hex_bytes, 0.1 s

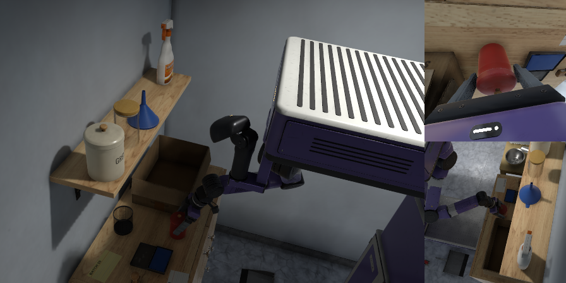R 3 1181 983, -47 88 -2, 3 0 -100, 87. Camera 2066, 8 59 80, 99 -13 0

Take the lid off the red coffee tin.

7D88087708098C97FD353
